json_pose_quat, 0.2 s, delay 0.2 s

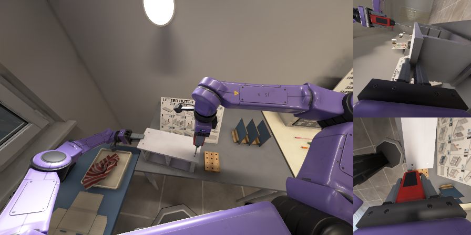R 368 -147 355, -1 0 -100, 95 -31 0, 46. L 531 119 164, -24 -97 0, 0 0 -100, 16. Base. Head -10 48. Camera 127 -14 761, 66 -12 -74, -17 -98 0
{"right": {"position": [0.368, -0.147, 0.355], "rotation": [0.000, -0.810, -0.587, 0.003], "gripper": 0.046}, "left": {"position": [0.531, 0.119, 0.164], "rotation": [0.086, -0.085, -0.701, 0.703], "gripper": 0.016}, "base": [0.000, 0.000, 0.000], "head": [-0.176, 0.839]}

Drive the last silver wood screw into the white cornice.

{"right": {"position": [0.368, -0.147, 0.353], "gripper": 0.036}, "left": {"position": [0.531, 0.119, 0.163], "gripper": 0.000}}
